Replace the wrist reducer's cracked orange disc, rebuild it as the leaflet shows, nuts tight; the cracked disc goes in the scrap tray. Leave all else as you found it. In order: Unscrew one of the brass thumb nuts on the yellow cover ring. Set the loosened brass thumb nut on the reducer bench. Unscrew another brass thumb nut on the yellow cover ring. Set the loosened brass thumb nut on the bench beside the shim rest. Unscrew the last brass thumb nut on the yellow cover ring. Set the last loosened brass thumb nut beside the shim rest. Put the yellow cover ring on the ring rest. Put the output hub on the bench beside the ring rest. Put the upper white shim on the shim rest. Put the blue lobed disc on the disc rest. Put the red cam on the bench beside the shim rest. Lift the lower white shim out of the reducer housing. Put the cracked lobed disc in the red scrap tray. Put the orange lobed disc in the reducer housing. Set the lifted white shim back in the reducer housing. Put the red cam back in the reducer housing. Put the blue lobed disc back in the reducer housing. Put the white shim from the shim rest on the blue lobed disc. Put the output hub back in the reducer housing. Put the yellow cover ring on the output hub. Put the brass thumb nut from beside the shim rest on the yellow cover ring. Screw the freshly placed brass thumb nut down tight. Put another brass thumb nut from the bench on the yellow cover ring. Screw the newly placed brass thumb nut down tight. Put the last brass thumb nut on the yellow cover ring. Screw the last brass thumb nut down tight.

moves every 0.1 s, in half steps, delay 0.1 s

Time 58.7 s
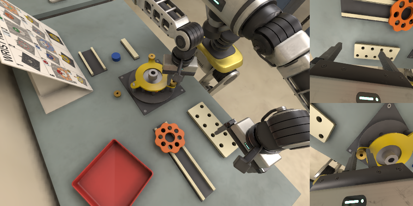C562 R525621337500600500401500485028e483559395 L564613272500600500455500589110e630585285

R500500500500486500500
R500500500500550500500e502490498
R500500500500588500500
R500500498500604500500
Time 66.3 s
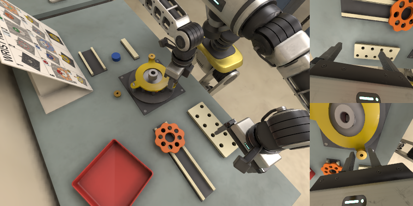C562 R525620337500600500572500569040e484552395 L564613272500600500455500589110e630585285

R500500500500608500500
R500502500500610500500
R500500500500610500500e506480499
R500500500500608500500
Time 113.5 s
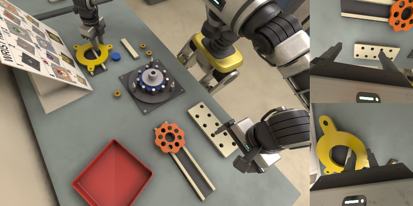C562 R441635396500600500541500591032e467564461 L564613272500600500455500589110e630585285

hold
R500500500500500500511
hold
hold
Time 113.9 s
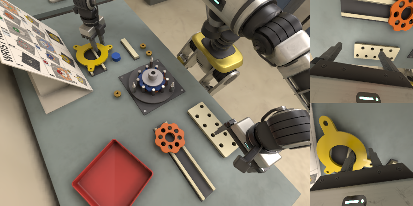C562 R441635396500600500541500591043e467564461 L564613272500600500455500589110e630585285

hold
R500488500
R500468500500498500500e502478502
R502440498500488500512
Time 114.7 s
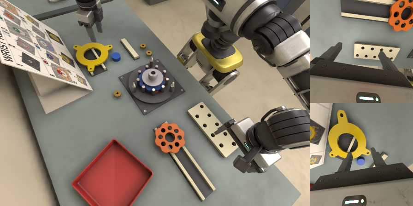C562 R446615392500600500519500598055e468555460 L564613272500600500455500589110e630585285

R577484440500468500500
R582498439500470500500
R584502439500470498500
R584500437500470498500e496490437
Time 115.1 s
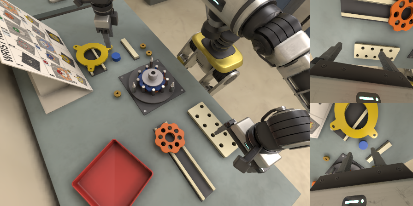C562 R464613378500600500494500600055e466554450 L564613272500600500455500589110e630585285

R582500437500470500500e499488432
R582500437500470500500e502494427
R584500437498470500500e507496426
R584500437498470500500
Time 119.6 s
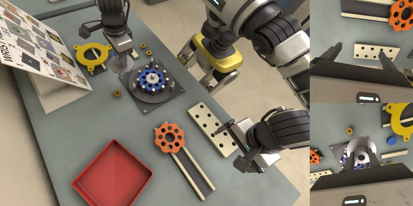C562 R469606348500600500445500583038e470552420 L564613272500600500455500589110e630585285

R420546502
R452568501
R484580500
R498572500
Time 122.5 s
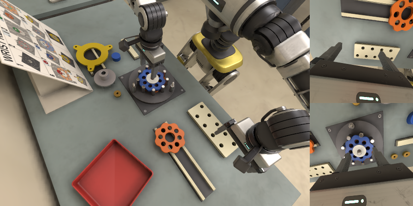C562 R503615347499600500445500583065e473553412 L564613272500600500455500589110e630585285

R518500500
R506500501
R500500500
hold
hold
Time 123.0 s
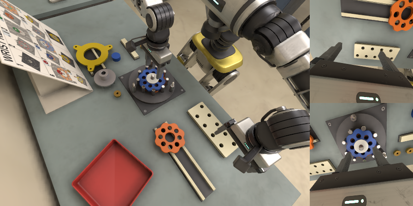C562 R505615347500600500445500583065e473553411 L564613272500600500455500589110e630585285

hold
R500522500
R500542500
R500546500
R500540500
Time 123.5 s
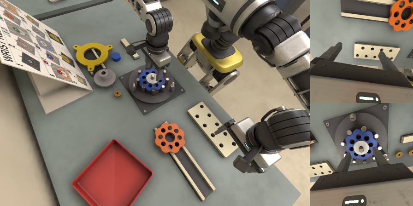C562 R505621347500600500445500583065e473557411 L564613272500600500455500589110e630585285

R500534500
R500524500
R500512500
R500504500
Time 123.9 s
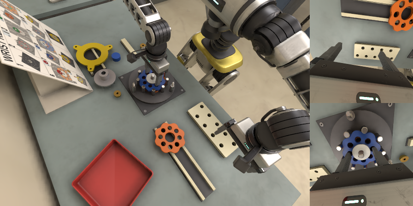C562 R505628347500600500445500583065e473560410 L564613272500600500455500589110e630585285

hold
R500500500500500500460
R500500500500500500460
R500500500500500500460
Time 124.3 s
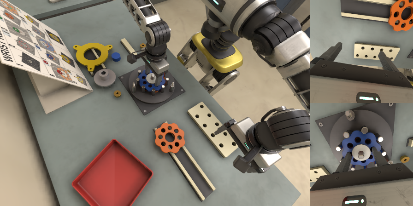C562 R505628347500600500445500583053e473560410 L564613272500600500455500589110e630585285

R500500500500500500490
R500500500500500500490
R500500500500500500490
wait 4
R500482500
R500462500
R500450502
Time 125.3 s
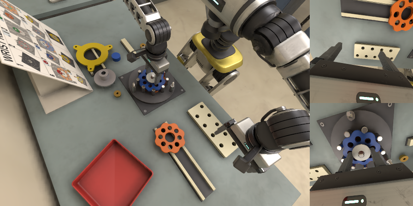C562 R505624347500600500445500583053e473558411 L564613272500600500455500589110e630585285

R493448511
R479454538
R462466567
R452484583
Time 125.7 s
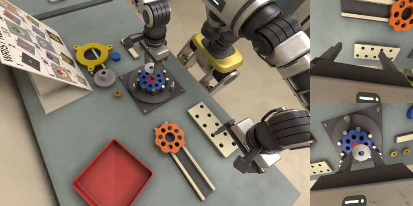C562 R501614355500600500445500583053e470553420 L564613272500600500455500589110e630585285

R451496587
R451500589e486496599
R451500589e493496603
R451500589e501502605
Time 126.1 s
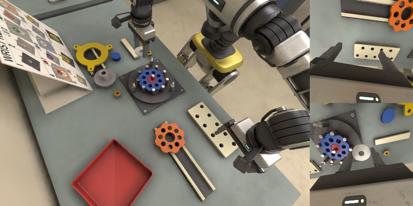C562 R490613375500600499445501583053e466553443 L564613272500600500455500589110e630585285

R450502591
R451500589
R451504587
R455522582
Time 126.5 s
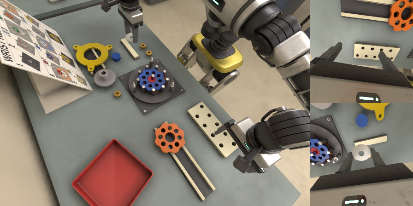C562 R479614395500600499445501583053e469555467 L564613272500600500455500589110e630585285

R459542571
R476562544e515524540
R490574516e503524513
R497566503e497522495
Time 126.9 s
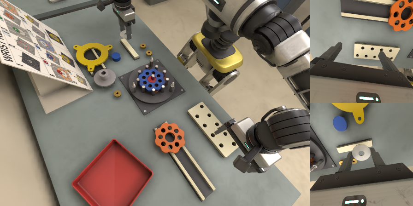C562 R473626405500600500445500583053e473561477 L564613272500600500455500589110e630585285

R500550500
R500534500
R500524500
R500512500
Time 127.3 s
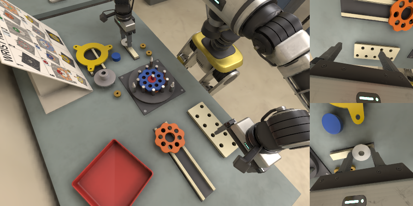C562 R473635405500600500445500583053e472565476 L564613272500600500455500589110e630585285

hold
hold
R500500500500500500512
hold
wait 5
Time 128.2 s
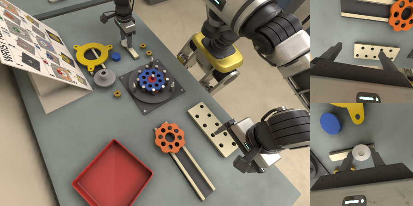C562 R473635405500600500445500583065e472565476 L564613272500600500455500589110e630585285

hold
R500490500
R500470500
R500448498500500500485
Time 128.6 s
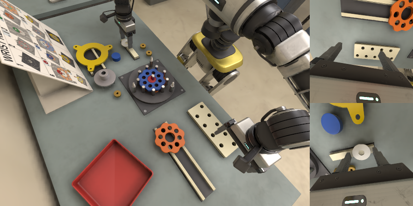C562 R473632405500600500445500583065e473564476 L564613272500600500455500589110e630585285

R501428496
R506426485
R509442469
R510464463
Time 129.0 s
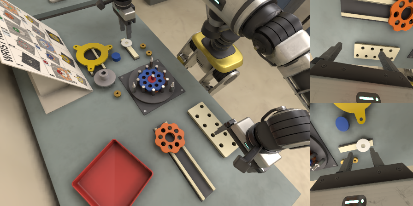C562 R474618402500600500445500583050e472558474 L564613272500600500455500589110e630585285

R510482465
R508496475
Re497492487
R500500498
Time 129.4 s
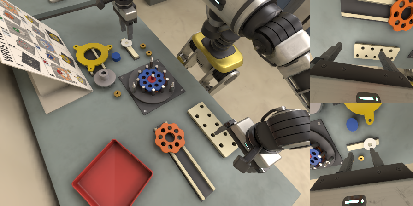C562 R476615396500600500445500583050e470556468 L564613272500600500455500589110e630585285

hold
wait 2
L498502502
L495504505502498500500
L494506507503496503500e496512501
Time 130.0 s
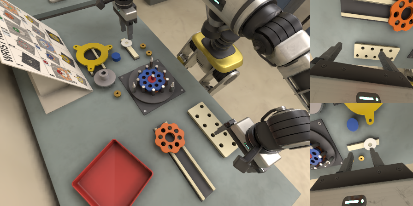C562 R476615396500600500445500583050e470556468 L564614272500600500455500589110e630585285

L491508510505494503500e495522503
L487510513507494506500e493518503
L482514516509494506500e491518502
L477516521511492507500e487522501
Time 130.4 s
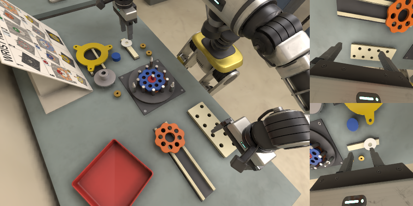C562 R476615396500600500445500583050e470556468 L561616275497600505451494587110e628589285

L472516524513490507500e484526500
L469516528513490507500e481530502
L464514533515492507500e477530501
L457512537517492508500e471532500
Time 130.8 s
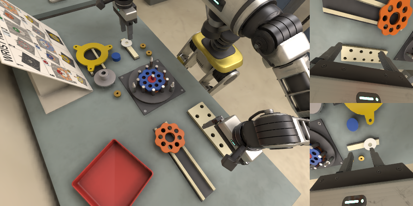C562 R476615396500600500445500583050e470556468 L555619281491599514446484582110e624595285

L451512542517492508500e466534498
L448510548517494508500e461534499
L443504553517496508500e455532498
L440500558519496508500e451528497
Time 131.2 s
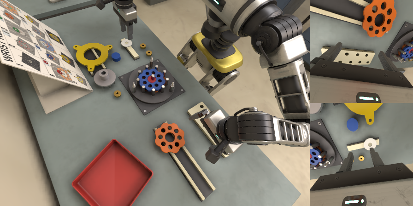C562 R476615396500600500445500583050e470556468 L544622290485595525443470577110e615602285

L436496563519498506500e444526495
L437490568517500506500e435522495
L439486570516502504500e431516495
L440482573514506503500e428510494
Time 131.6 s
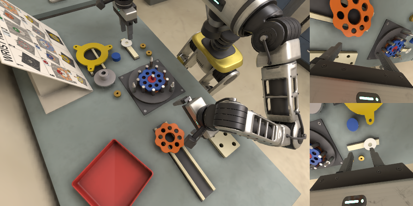C562 R476615396500600500445500583050e470556468 L530620305481591538444458571110e601607283

L444478575510506500500e424502493
L450474577508506500500e424494493
L455472578506508499500e423488495
L462474575503510497500e421480494
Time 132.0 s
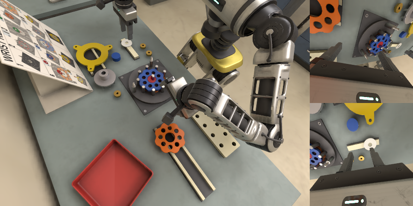C562 R476615396500600500445500583050e470556468 L518615322483588545447454571110e584606282

L469476573499508496500e423472495
L476478568495508495500e427466496
L483480564491508494500e431458498
L489482557489506493500e434454501
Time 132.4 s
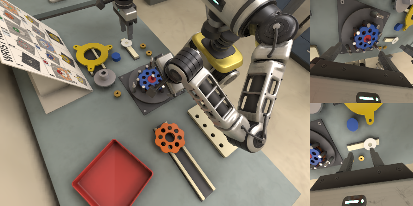C562 R476615396500600500445500583050e470556468 L512610338490590543450458576110e567598281

L493488550487506495500e440450501
L496492542485504494500e446448502
L500494535483502494500e452446503
L502498527481500494500e455444506
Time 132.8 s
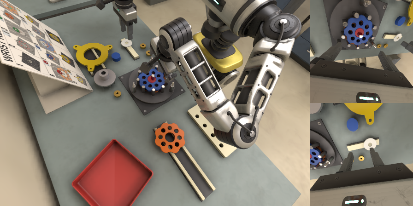C562 R476615396500600500445500583050e470556468 L511608348496594533451470582110e554586282

L502500519481498496500e461446508
L503502513481498496500e468446507
L505502507482498496500e473450508
L503502503482496498500e477454509
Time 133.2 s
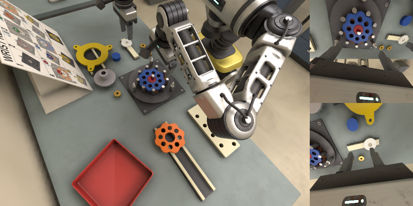C562 R476615396500600500445500583050e470556468 L511608352499598518449484585110e546574284

L502504500484496498500e481458510
L500504498486496499500e486464507
L501502496488496499500e488466509
L501502496490496500500
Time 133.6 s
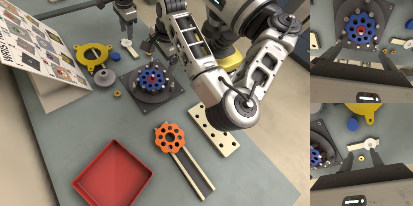C562 R476615397500600500445500583050e470556468 L512609352500600506446495584110e543566286

L501500496492498500500e495482503
L501502496494498501500
hold
hold
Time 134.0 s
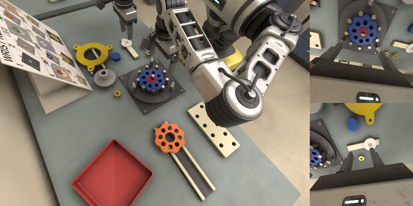C562 R476615396500600500445500583050e470556468 L512609351500600500444500583110e542563286

hold
L500500500500500500489
hold
hold
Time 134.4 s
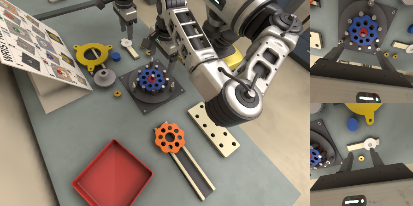C562 R476615396500600500445500583050e470556468 L512609351500600500444500583099e542563286

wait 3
L500518500500502500500
L500536500
L500546500
L500550500
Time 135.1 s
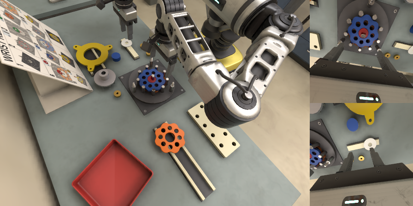C562 R476615396500600500445500583050e470556468 L512614351500600500445500584099e542567286

L500550500
L500546500
L500538500
L500530500
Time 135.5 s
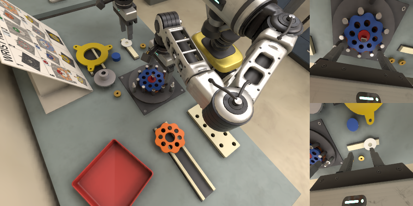C562 R476615396500600500445500583050e470556468 L512625351500600500445500584099e543573286

L500526500
L500520500
L500510500
hold
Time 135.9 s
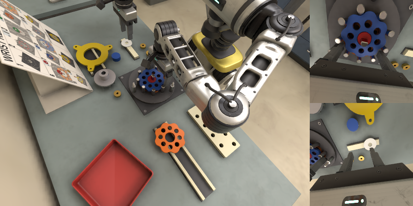C562 R476615396500600500445500583050e470556468 L512630351500600500445500584099e543575286

hold
L500500500500500498460
L500500500500500498460
L500500500500500500460
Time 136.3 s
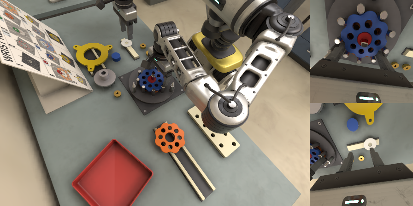C562 R476615396500600500445500583050e470556468 L512630351500600500445500584092e543575286

L502500500500500500490
L502500500500500500490
L500500500500500500490
hold
hold
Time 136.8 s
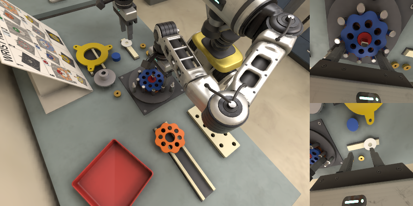C562 R476615396500600500445500583050e470556468 L512630351500600500445500584091e543575286

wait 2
L500480500
L500460500
L500450500e497466497
L501448496
